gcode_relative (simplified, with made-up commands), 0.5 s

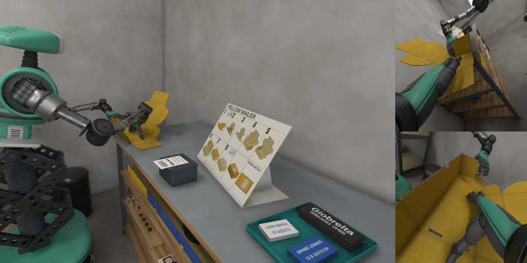R 547 -32 777, 1 2 -100, -8 100 2, 96, tips 15 -37 105, 21 130 107, 4 130 108, -13 131 104, -31 125 83. L 497 278 766, 10 -38 -92, -23 89 -40, 28, tips 56 -104 74, 26 -143 97, 4 -151 106, -18 -145 97, -40 -123 85. Base. Camera 114 -1310 1224, 54 79 -29, 83 -56 4

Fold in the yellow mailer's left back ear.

T2 G91 G1 X47.9 Y17.2 Z-0.9 A0.2 B0.0 C5.8 S28.4
